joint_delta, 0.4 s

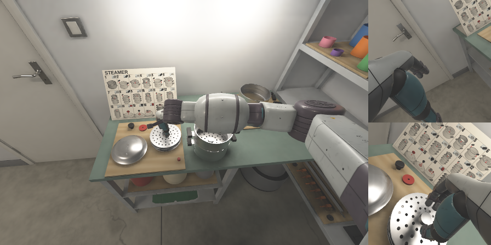R joints 87 33 -88 107 34 -68 67, 695 20 85, 0 0 -100, 97 26 0, 47, tips 21 25 153, 34 92 155, 9 92 154. L joints -41 70 65 111 80 -59 3, 498 665 263, 0 0 -100, -100 0 0, 119, tips 21 14 152, 30 -130 154, 6 -130 154. Torso joints 497. Base. Head -8 47. Camera 184 -11 683, 68 -9 -73, -14 -99 0

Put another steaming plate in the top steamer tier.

R489497489487483516508501t500499500m500500500 L499500499500500501500500 B500500500
